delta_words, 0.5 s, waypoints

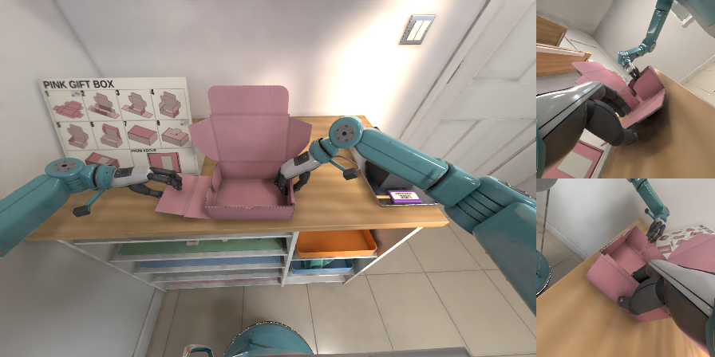R 70 420 333, 0 100 0, -100 0 0, 4, tips 15 45 122, 21 63 125, 4 64 123. L -286 416 329, 57 81 13, -79 59 -18, 39, tips 15 -20 125, 21 -74 125, 4 -74 125. Base. Camera 452, 0 74 67, 100 0 0

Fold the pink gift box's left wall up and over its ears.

R right 0 tipaway 0 close 4t503523488i499482493m500491496 L right 27 up 31 tipaway 2 tipright 7 open 1t501500499i500500500m499500499 B500500500
